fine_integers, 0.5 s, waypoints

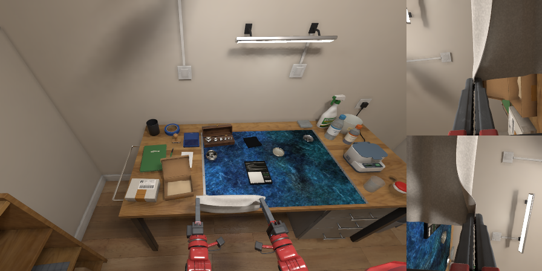R 503 -263 927, 99 14 -3, 3 1 100, 2. L 513 6 926, 100 -1 -3, -3 0 -100, 2. Camera 164 -4 1632, 73 -3 -68, -4 -100 0
50253,-26301,92655,11599,13406,12888,188,51262,554,92622,-12223,12372,-12000,185

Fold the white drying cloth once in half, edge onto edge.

51724,-26499,100183,10043,14878,14511,0,51914,966,100815,-12228,12131,-12029,0
